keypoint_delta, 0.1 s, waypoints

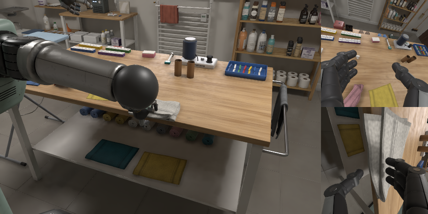R -56 602 940, 25 71 66, 26 -71 66, 47, tips 0 -33 145, 23 32 147, 0 32 147, -23 32 146. L -406 220 1387, 49 55 68, 87 -20 -46, 76, tips 0 48 145, 23 -46 147, 0 -46 147, -23 -46 147. Camera 1466, 0 51 86, 100 1 0

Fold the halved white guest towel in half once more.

R506496512499498502497504497t500501501i500498500m500498500r500498500 L500500500496501502504499497t500500500i500500500m500500500r500500500
